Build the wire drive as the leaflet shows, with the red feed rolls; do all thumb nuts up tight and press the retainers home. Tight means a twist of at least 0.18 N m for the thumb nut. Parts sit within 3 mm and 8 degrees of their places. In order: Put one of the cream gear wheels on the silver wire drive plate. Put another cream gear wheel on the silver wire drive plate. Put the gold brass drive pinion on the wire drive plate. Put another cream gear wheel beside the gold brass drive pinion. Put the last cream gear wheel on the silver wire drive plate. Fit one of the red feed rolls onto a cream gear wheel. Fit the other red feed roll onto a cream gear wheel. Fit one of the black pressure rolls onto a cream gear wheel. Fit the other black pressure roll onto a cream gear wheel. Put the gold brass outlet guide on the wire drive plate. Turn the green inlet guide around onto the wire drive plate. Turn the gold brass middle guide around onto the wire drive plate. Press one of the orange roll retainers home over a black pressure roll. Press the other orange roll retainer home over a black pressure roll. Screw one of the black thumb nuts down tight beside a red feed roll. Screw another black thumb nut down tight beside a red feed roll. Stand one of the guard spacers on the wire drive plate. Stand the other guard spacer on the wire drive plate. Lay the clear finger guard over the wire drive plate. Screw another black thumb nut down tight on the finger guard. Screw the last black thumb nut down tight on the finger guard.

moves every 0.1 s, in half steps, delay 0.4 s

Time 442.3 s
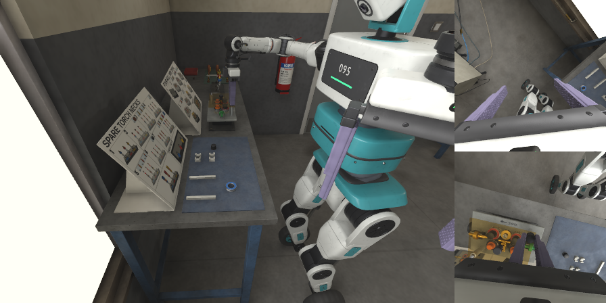C536 R505603493500600498514498401023e570544529 L548559294499600500416499555128e607524259

R500500500500516500500
R500502500500534500500
R500502500500554500500
R500502500500572500500
R499502498500588500500
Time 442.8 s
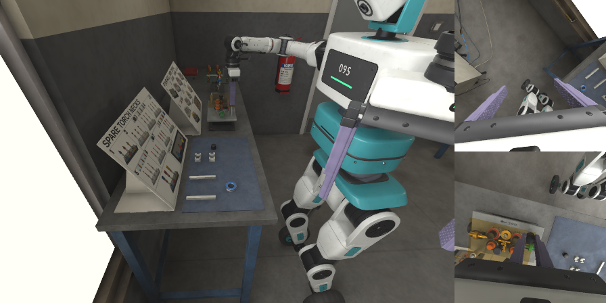C536 R505603493500600498513498401022e570544529 L548559294499600500416499555128e607524259

R499502498500598500500
R499502498500602500500
R499502498500604500500
R499504498500604500500
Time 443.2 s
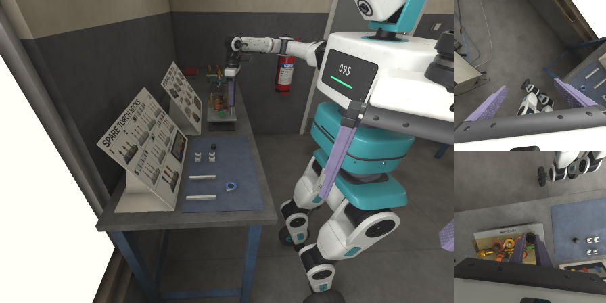C536 R505603493499600499468498405022e570544529 L548559294499600500416499555128e607524259

R499504498500604500500
R499502498500604500500
R499502498500602500500
R499502498500602500500
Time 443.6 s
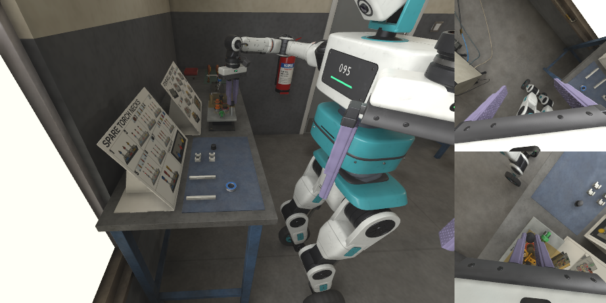C536 R505603493499600500411498455022e570544529 L548559294499600500416499555128e607524259

R499502498500604500500
R499502498500604500500
R499502498500604500500
R499502498500604500500e501494502
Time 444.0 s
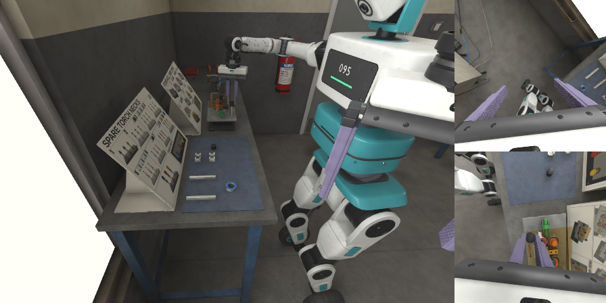C536 R505603492499600501405498530022e570544529 L548559294499600500416499555128e607524259

R499502498500602500500
R499502498500602500500
R499502498500604500500
R499502498500604500500
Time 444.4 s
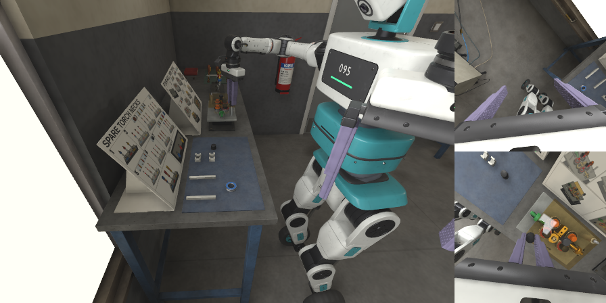C536 R505603492500600502454498589022e570545529 L548559294499600500416499555128e607524259

R499502498500604500500
R499502498500604500500
R500502500500604500500
R500502500500602500500
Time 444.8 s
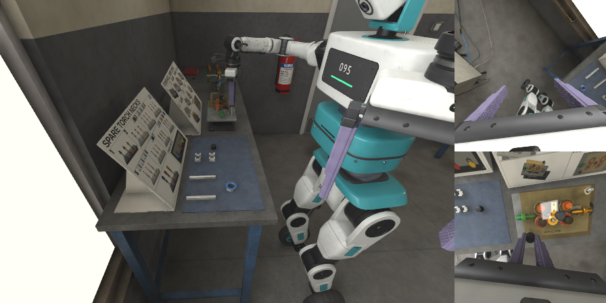C536 R505603492501600501529499596022e570544529 L548559294499600500416499555128e608524259

R500500500500602500500
R500500500500604500500
R500500500500602500500
R500500500500590500500
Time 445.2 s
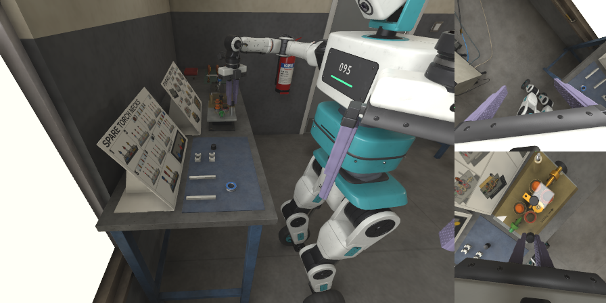C536 R505603492502600500588499547022e570544529 L548559294499600500416499555128e608524259

R500502500500574500500
R500500500500554500500
R500500500500538500500
R500500500500520500500
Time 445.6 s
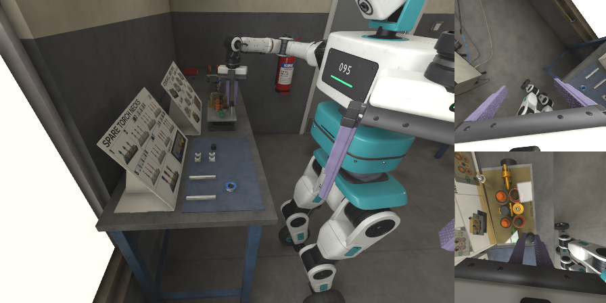C536 R505603492501600499596499474022e570544529 L548559294499600500416499555128e608524259

hold
hold
hold
R500500500500500500514
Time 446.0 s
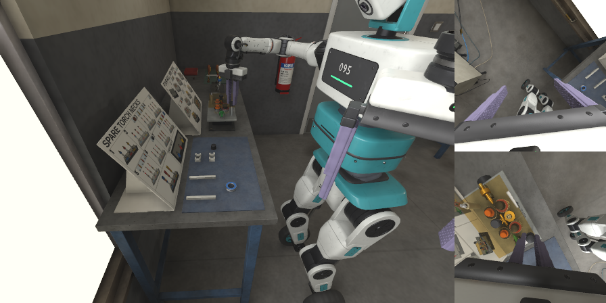C536 R505603493501600499580499440022e570545529 L548559294499600500416499555128e608524259

R500500500500500500506
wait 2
R500500500500498500500
R500500500500484500500
R500500500500468500500
R500500500500448500500
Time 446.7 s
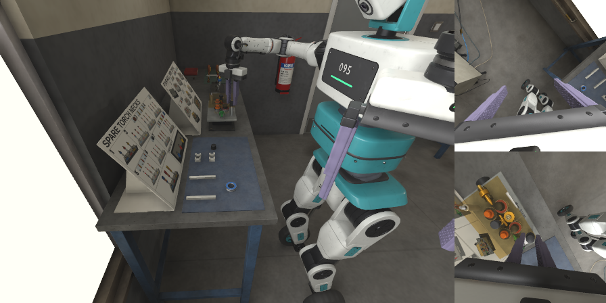C536 R505603493501600499580499440037e570545529 L548559294499600500416499555128e608524259

R500500500500428500500
R500500500500412500500
R500500500500402500500
R500500500501398502500
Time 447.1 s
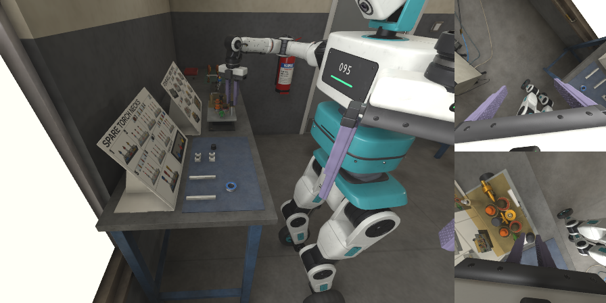C536 R505603493501600499587499450028e570545529 L548559294499600500416499555128e608524259

R500500500501396502500e501494502
R500500500500396500500e501492502
R500500500500398500500
R500500500500398500500
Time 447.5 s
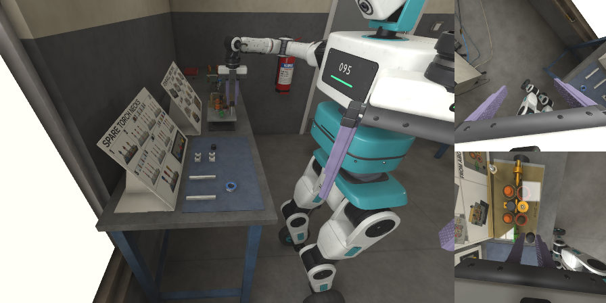C536 R505603492502600500599498511028e570545529 L548559294499600500416499555128e608524259

R500500500500396500500
R500500500500396500500
R500502500500396500500
R499500498500396500500
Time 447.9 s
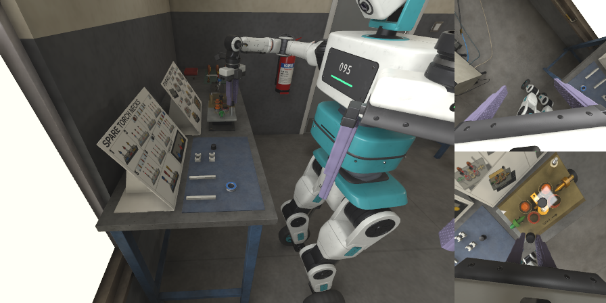C536 R505603492501600501564499577028e570544529 L548559294499600500416499555128e608524259

R499500498500396500500
R500500500500398500500
R501500502500398500500
R501500502500396500500
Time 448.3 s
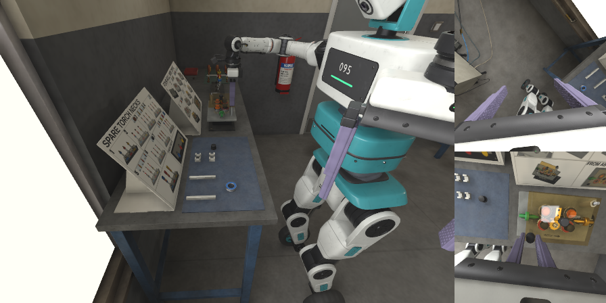C536 R505603492500600502491498600028e570544529 L548559294499600500416499555128e608524259

R500500500500396500500
R499500498500396500500
R499500498500396500500
R500500500500398500500
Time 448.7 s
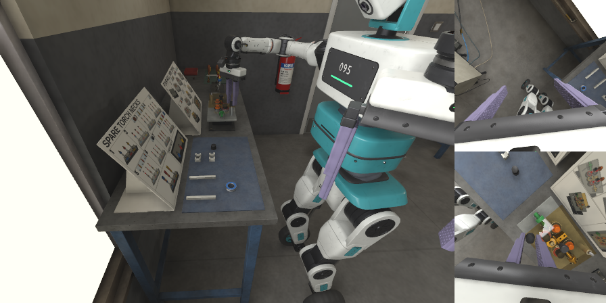C536 R505603492499600501424498564028e570544529 L548559294499600500416499555128e608524259

R500500500500398500500
R500500500502396499500
R500500500502396499500
R500500500500396500500
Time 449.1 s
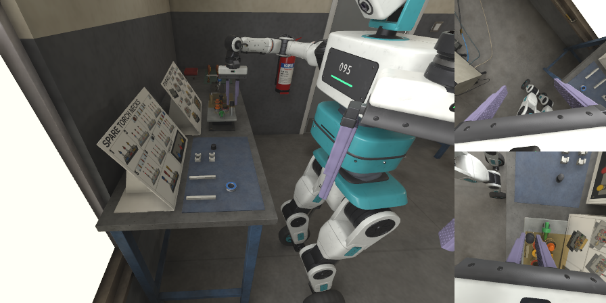C536 R505603492498600500400498491028e570544529 L548559294499600500416499555128e608524259

R501500502500400500500
R501500502500412500500
R500500500500426500500
R500500500500444500500
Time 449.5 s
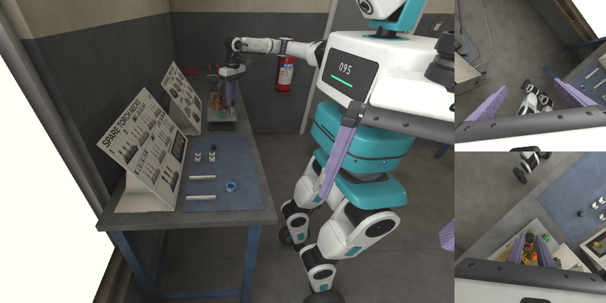C536 R505603492499600499435499424028e570545529 L548559294499600500416499555128e608524259

R500500500500462500500
R500500500502482499500
R500500500502494499500
hold
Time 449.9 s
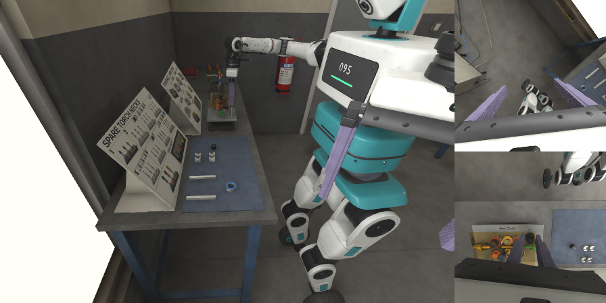C536 R505603493499600498496498400028e570545529 L548559294499600500416499555128e608524259

R500500500500500500492
hold
hold
hold
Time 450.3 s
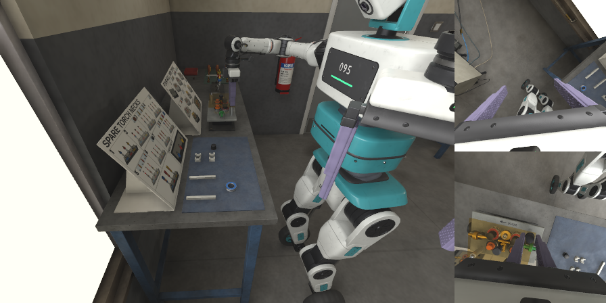C536 R505603493500600499514499401028e570545529 L548559294499600500416499555128e608524259

hold
R499500498498500501492
hold
hold
hold
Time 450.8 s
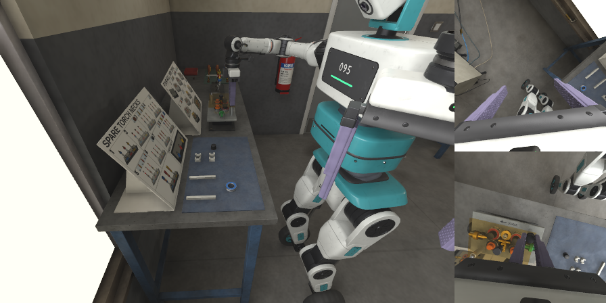C536 R505603493500600499514499401022e570545529 L548559294499600500416499555128e608524259

hold
R499500498500516500500
R499502498500534500500
R499502498500554500500
R499502498500572500500
R499502498500588500500
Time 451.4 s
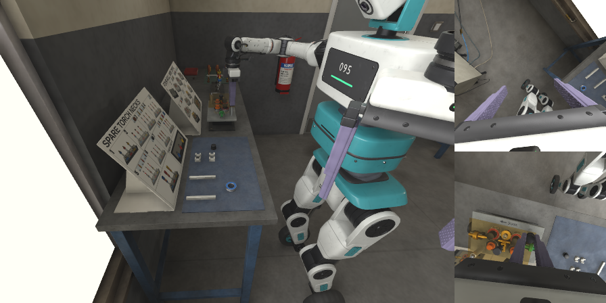C536 R505603493500600499514499401022e570545529 L548559294499600500416499555128e608524259

R499502498500600500500
R499502498500604500500
R499502498500604500500
R500502497500604500500
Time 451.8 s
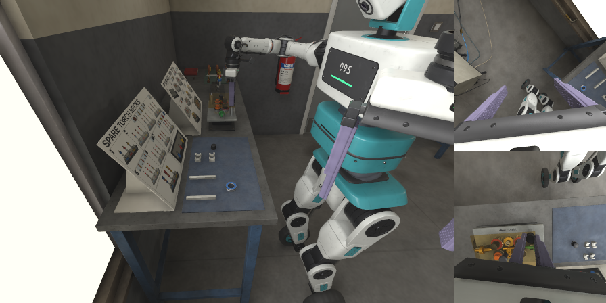C536 R505603493500600499476499403022e570545529 L548559294499600500416499555128e608524259

R500502497500606500500
R500502497500606500500
R499502498500604500500
R499502498500604500500
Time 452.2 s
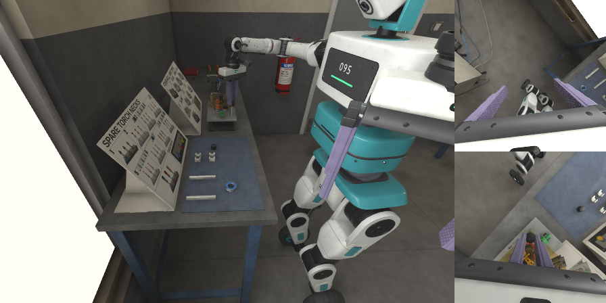C536 R505603493499600500416499446022e570545529 L548559294499600500416499555128e608524259

R499502498500604500500
R499502498500604500500
R499500498500606500500
R499500498500606500500
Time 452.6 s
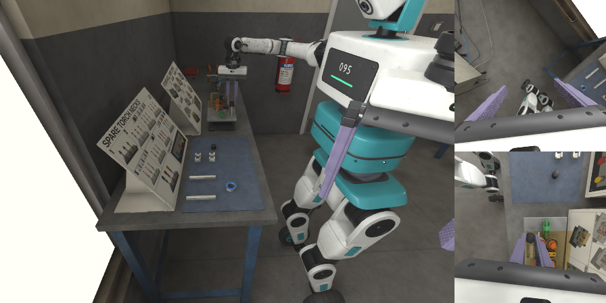C536 R505603492499600501402499521022e570545529 L548559294499600500416499555128e608524259

R499500498500604500500
R499500498500604500500
R499500498500606500500
R499500498500606500500
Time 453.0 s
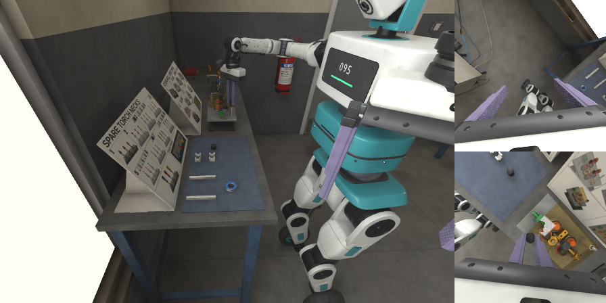C536 R505603492500600501445499583022e570546529 L548559294499600500416499555128e608524259

R499500498500604500500e501492502
R499500498500604500500
R499500498500604500500
R499500498500604500500
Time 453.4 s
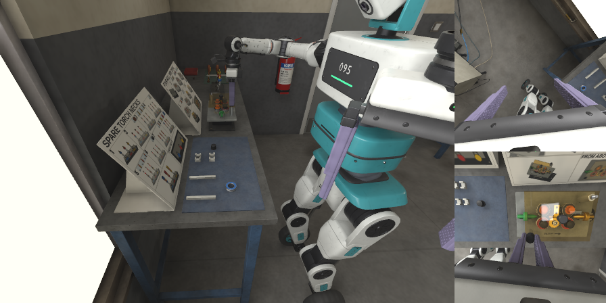C536 R505603492501600501520499598022e570546529 L548559294499600500416499555128e608524259

R499500498500606500500
R499500498500606500500
R500500500500604500500
R500500500500592500500
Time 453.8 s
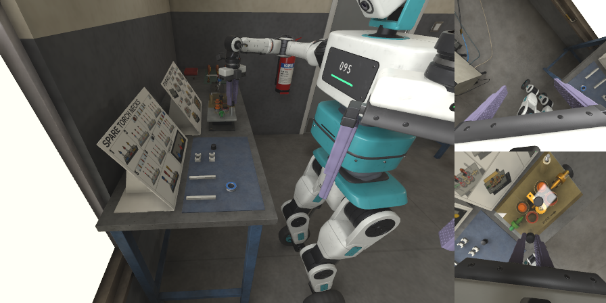C536 R505604492501600500583499556022e570545529 L548559294499600500416499555128e608523259

R498500501502578499500
R500500503502558499500
R501500502500540500500
R501500502500522500500
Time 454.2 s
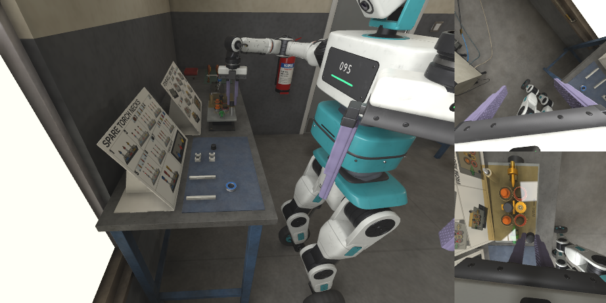C536 R505604492501600499599499483023e570545529 L548559294499600500416499555128e608523259

hold
hold
hold
R501498502500502500515
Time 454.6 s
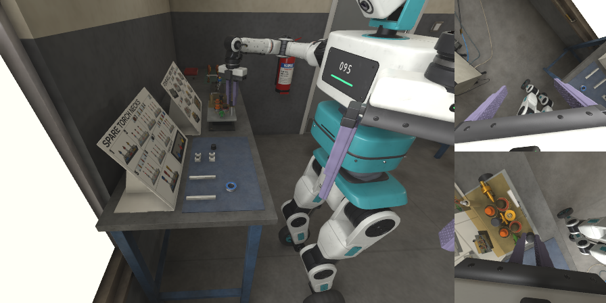C536 R505604492501600499582499443022e570545529 L548559294499600500416499555128e608523259

R500498500500502500507
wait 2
R500500500
hold
R500502500500498500500
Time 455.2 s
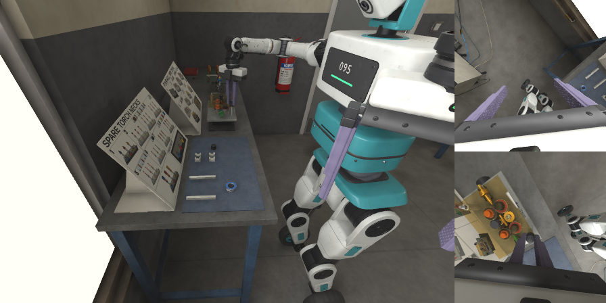C536 R505604492501600499580499440023e570545529 L548559294499600500416499555128e608523259

R500500500500484500500
R500500500500468500500
R500500500500446500500
R500500500500430500500
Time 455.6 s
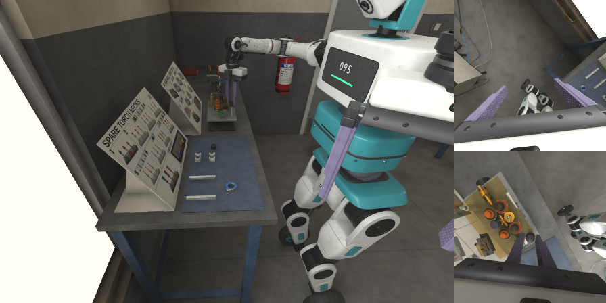C536 R505603493501600499580499440029e570545529 L548559294499600500416499555128e608523259

R500500500500428500500
R500502500500434500500
R500502500500436500500
R500500500500436500500
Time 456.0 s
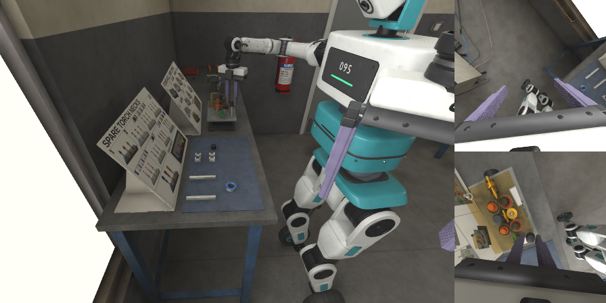C536 R505603493501600499592499460029e570545529 L548559294499600500416499555128e608523259

R500498500500434500500
R500500500500434500500
R500500500500446500500
R500500500500462500500
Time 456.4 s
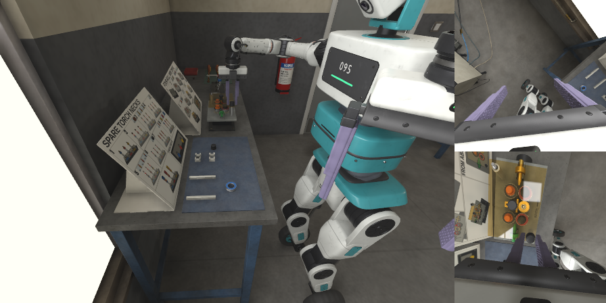C536 R505604492501600500599499511029e570545529 L548559294499600500416499555128e608523259

R500500500500480500500
hold
hold
R499500498500500500492
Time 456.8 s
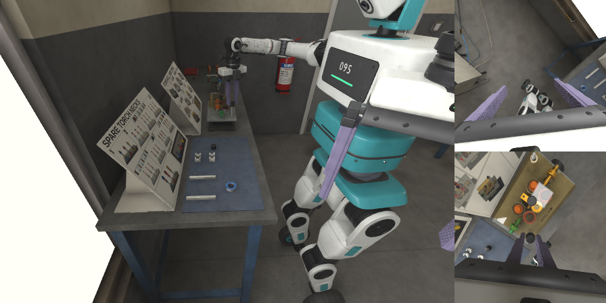C536 R505603492501600501584498554029e570546529 L548559294499600500416499555128e608523259

hold
hold
hold
R498498501498502501492
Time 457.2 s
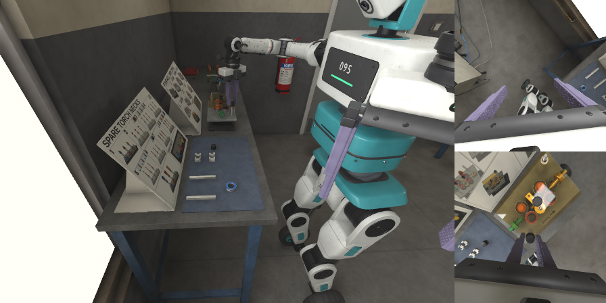C536 R505603492501600501579498562029e570546529 L548559294499600500416499555128e608523259

hold
hold
hold
R498500501501516502500
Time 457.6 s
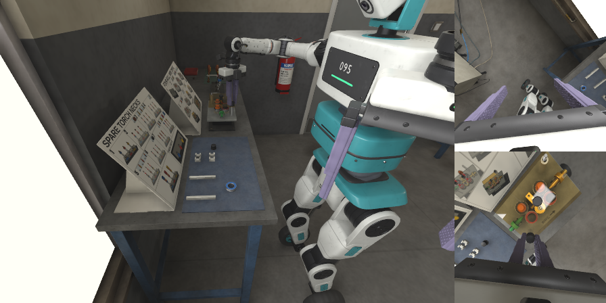C536 R505603492502600501579498562022e570546529 L548559294499600500416499555128e608523259

R498500501501534502500
R500500500500556500500
R500500500500570500500
R499500498500564500500
R499500498500552500500
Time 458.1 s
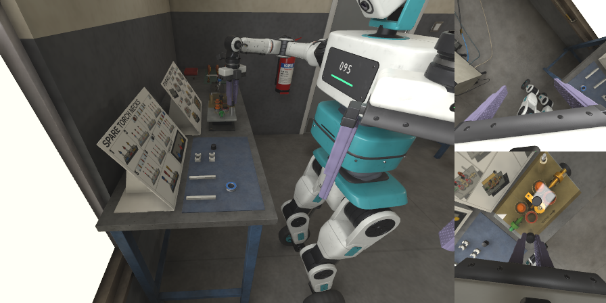C536 R505603492501600500581499559022e570545529 L548559294499600500416499555128e608523259

R499500498500546500500
R499500498500546500500
R499500498500546500500
R499500498498546501500
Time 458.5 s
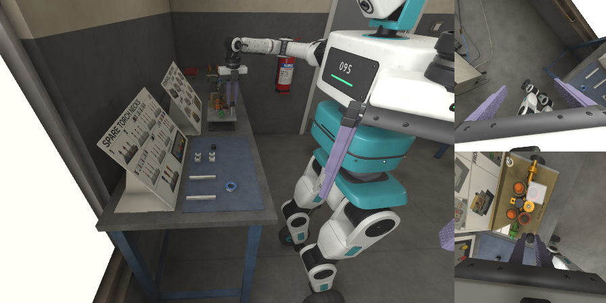C536 R505603493501600500598499519022e570546529 L548559294499600500416499555128e608523259

R499502498498556501500
R500502500500564500500
R500500500500554500500
R500500500500538500500
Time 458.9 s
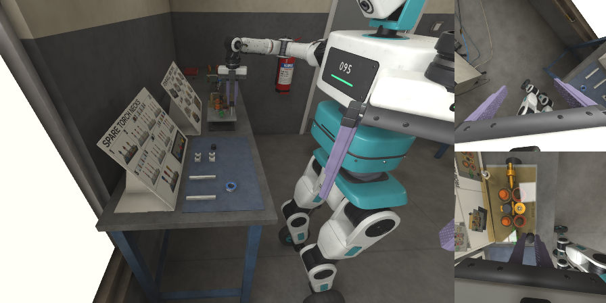C536 R505603493501600500599499486023e570546529 L548559294499600500416499555128e608523259

R500500500500522500500
hold
hold
R500500500500502500514
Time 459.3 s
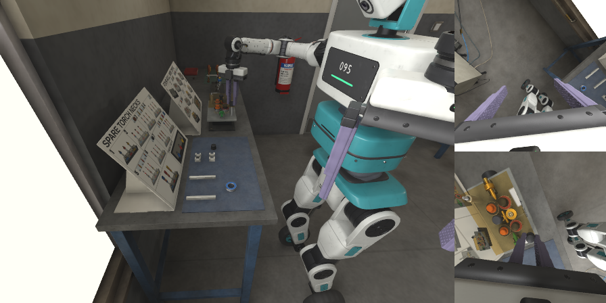C536 R505603492501600499585499448022e570546529 L548559294499600500416499555128e608523259

R500500500500502500507
hold
hold
hold
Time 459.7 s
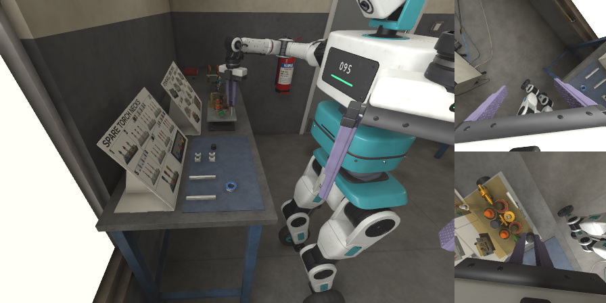C536 R505603492501600499580499440022e570546529 L548559294499600500416499555128e608523259

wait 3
R500494500
R500486500
R500472500
R499462498500496500500e492492499
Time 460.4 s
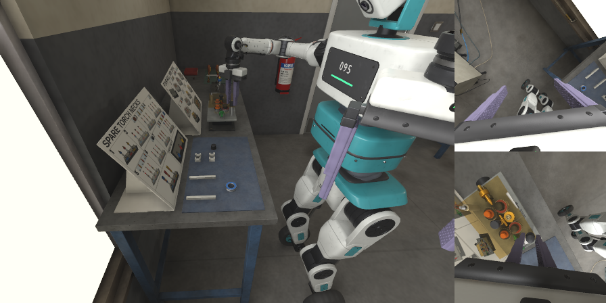C536 R505603492501600499580499440029e570546529 L548559294499600500416499555128e608523259

R497468490500488500500
R493482482500480500500
R490498475500474500500
R487508472500470500500
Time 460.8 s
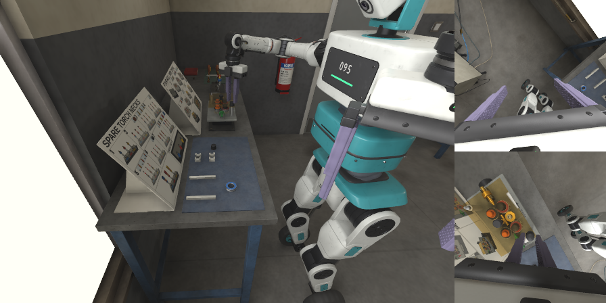C536 R505599492500600499580499440029e570546529 L548559294499600500416499555128e608523259

R487512469500466500500
R486514467500464500500
R486514467500464500500
R486514467500464500500
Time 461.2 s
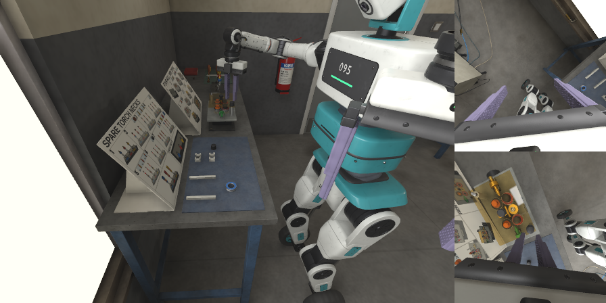C536 R503596488500600499589499454029e566546527 L548559294499600500416499555128e608524259

R485512466500464500500
R485512466500464500504
R485512466500464500500
R485512469500464500500
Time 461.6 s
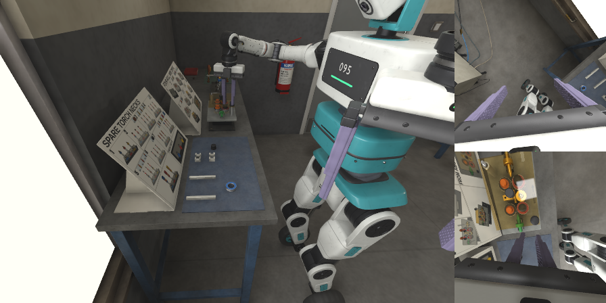C536 R500599481501600499598499479029e560550524 L548559294499600500416499555128e608524259

R485514469500464500500
R486514467500464500497
R486514467500464500500
R485514469498464501500
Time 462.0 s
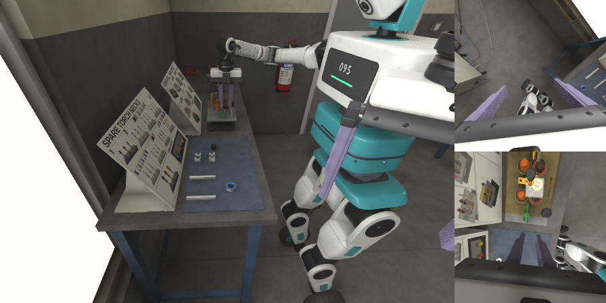C536 R497602474501600500600499507029e554553520 L548559294499600500416499555128e608524259

R485514469498464501500
R485512469500464500500
R486512467500464500500
R486512467500464500500
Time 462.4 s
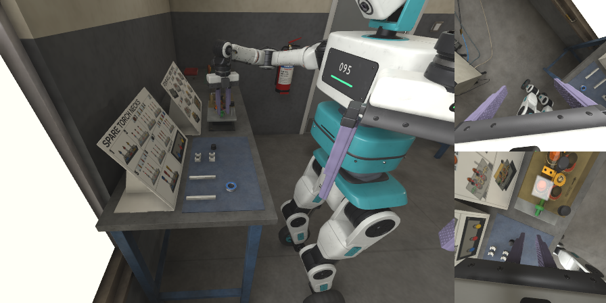C536 R494605466502600500594498534030e548556516 L548559294499600500416499555128e608524259

R486512467500466503504
R486512467500466503500
R486514467500464500500
R483514467500464500497
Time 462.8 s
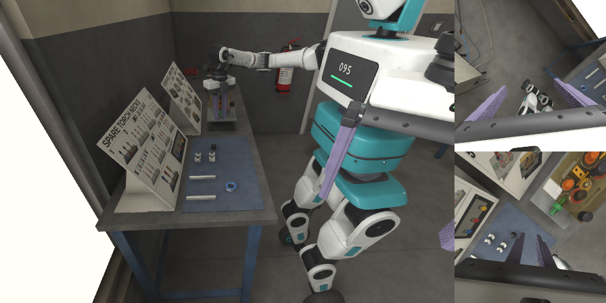C536 R491608459502600501581498558030e543558511 L548559294499600500416499555128e608524259

R485512466500464500500
R486512467500464500500
R487512469498468501500
R488514473498472501500
